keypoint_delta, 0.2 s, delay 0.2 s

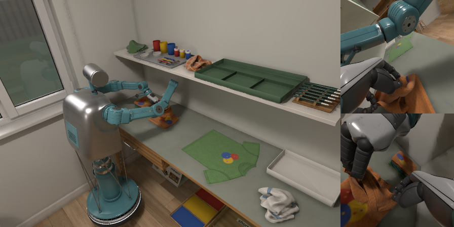R -110 952 1689, 7 99 -8, -65 11 75, 0, tips 16 46 121, 21 59 126, 6 57 125. L -194 940 1602, 11 99 -12, -81 16 57, 0, tips 14 -47 121, 21 -56 125, 1 -54 125. Base. Camera 1875, -5 52 85, 100 9 0

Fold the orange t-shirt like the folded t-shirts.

R459519523549485484550493483t505530482i499473486m500487493 L464523536527493475526487475t507469481i498527486m504513493
